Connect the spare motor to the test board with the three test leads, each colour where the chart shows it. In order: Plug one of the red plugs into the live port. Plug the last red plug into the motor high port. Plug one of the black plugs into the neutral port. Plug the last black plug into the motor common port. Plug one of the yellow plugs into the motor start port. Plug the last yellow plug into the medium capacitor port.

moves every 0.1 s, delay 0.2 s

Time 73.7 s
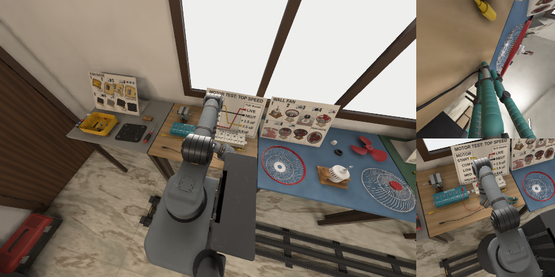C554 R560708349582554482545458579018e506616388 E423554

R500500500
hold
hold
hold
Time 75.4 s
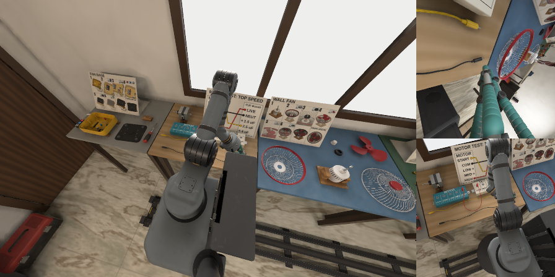C554 R556694356561579487557469576002e516581378 E423554

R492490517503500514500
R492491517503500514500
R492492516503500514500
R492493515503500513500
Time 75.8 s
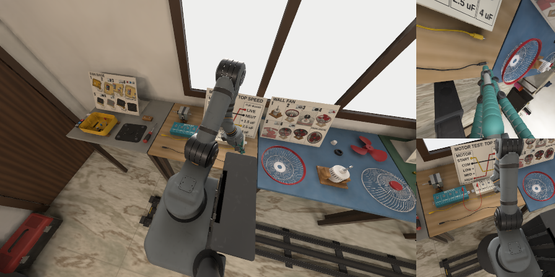C554 R552689363543590491562478575002e519566367 E423554

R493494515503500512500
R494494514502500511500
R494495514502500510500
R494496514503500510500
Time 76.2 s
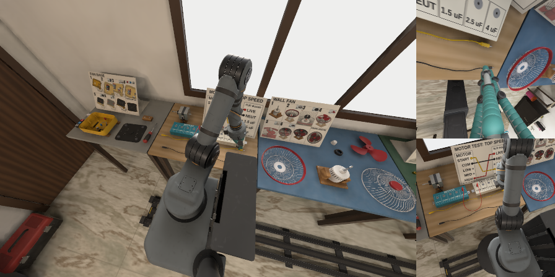C554 R549686369524597494566488574002e521558358 E423554

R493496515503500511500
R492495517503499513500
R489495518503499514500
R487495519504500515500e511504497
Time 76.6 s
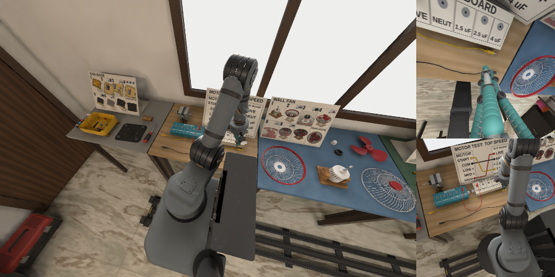C554 R546683376509600498567496574002e526557355 E423554

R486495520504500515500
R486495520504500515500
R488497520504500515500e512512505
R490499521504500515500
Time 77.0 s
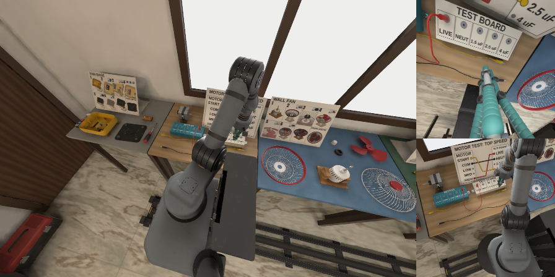C554 R541681384488599502566506575002e530559354 E423554

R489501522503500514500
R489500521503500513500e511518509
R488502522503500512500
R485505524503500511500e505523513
